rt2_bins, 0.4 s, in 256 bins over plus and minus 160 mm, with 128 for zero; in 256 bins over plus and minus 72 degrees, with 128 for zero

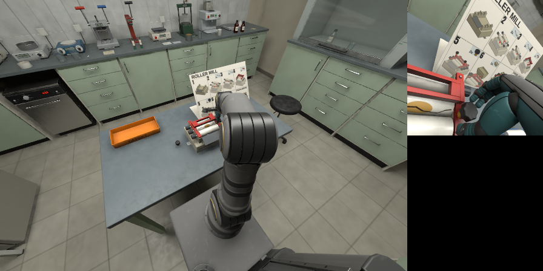R 445 -215 141, -1 1 -100, 82 -58 -1, 38, tips 13 14 104, 18 64 105, 3 65 105. Base. Head -29 50. Camera 7 121 642, 56 -32 -76, -49 -87 0

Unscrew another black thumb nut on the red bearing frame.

0 129 128 128 127 128 60 135 128 128 128 128 128 128 128 128 128 128 128 128 128 128
